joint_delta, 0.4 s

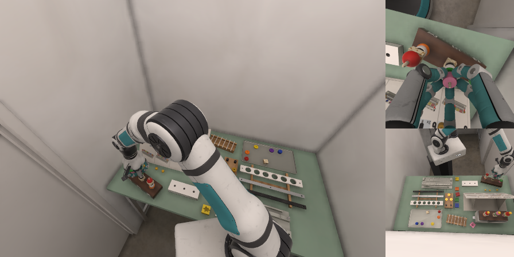R joints -44 39 96 0 45 20, 467 396 137, 0 0 -100, 92 40 0, 23, tips 0 -20 147, 19 -6 147, 12 16 147, -11 16 147, -19 -6 147. Torso joints 780. Base. Camera 22 178 877, 69 -10 -72, -14 -99 0

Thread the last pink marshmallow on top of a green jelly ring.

R500500500500500500513t500493499i507498499m504506499r495506499l493498499 B500500500
